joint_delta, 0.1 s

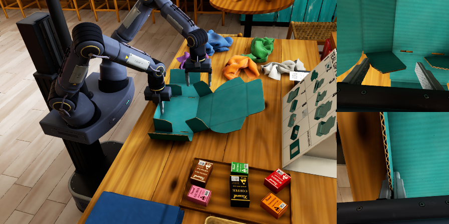R joints -20 42 15 108 -37 49 -39, 393 -12 18, 1 0 -100, 99 17 1, 3. L joints 2 39 19 84 -35 67 -50, 527 152 81, 1 0 -100, -99 -17 -1, 89. Torso joints 430. Base. Camera 842 -902 808, -33 71 -63, 93 35 -9

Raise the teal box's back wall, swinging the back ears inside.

R502508497500499496502498 L497462505551509493520503 B500500500
